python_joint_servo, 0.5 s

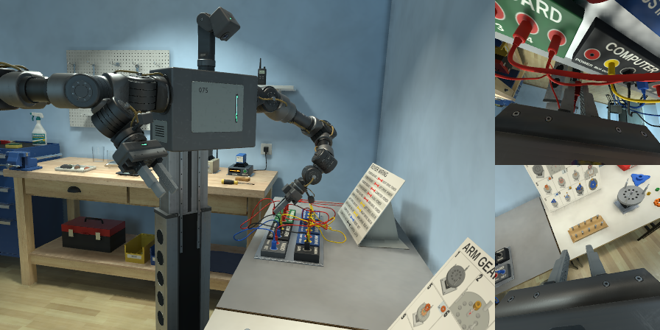R joints 79 84 -80 138 -48 -21 -70, 467 -362 331, 65 30 -70, 42 -91 0, 32. L joints 5 71 -48 126 -64 2 0, 135 300 89, -40 -54 -74, 81 -59 0, 11. Torso joints 877. Base. Camera 1151 -691 513, -76 62 -16, 63 78 3
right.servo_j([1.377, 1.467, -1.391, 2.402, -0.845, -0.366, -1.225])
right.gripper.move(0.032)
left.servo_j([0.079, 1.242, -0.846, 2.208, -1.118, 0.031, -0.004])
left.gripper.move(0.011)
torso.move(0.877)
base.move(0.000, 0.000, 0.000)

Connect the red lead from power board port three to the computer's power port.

right.servo_j([1.377, 1.467, -1.390, 2.402, -0.846, -0.367, -1.224])
left.servo_j([0.123, 1.205, -0.848, 2.060, -1.161, 0.080, -0.100])
left.gripper.move(0.000)
